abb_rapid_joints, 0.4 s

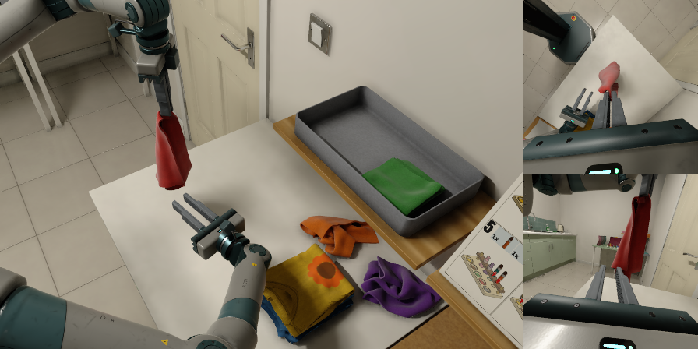R joints 63 45 -94 89 -5 56 -117, 537 -55 217, -21 98 -3, 98 21 0, 24. L joints 103 23 -82 97 103 -101 36, 580 62 422, 0 0 -100, 65 76 0, 5. Torso joints 782. Base. Camera 298 -794 1115, 37 58 -73, 84 -54 0
T_ROB_R: MoveAbsJ [63.4,44.7,-94.2,88.8,-5.5,55.5,-116.7], vmax, fine, tool0;
T_ROB_R: g_MoveTo 24.3;
T_ROB_L: MoveAbsJ [102.7,22.8,-82.1,97.3,103.2,-100.8,36.2], vmax, fine, tool0;
T_ROB_L: g_MoveTo 4.7;
Set_torso [782.2];
Set_base [0.0,0.0,0.0];

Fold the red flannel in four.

T_ROB_L: g_MoveTo 6.8;
Set_base [-0.2,0.1,0.0];
